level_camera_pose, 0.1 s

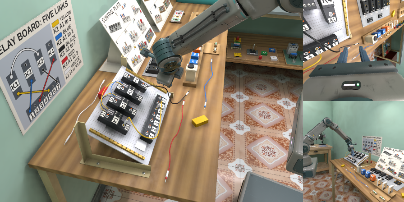R 68 555 800, 13 80 59, 42 -58 70, 36. Base. Camera 708, -1 64 77, 100 1 0
R517639450513580559542442570036 B500500500

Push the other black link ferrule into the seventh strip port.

R520641453515579559514439578036
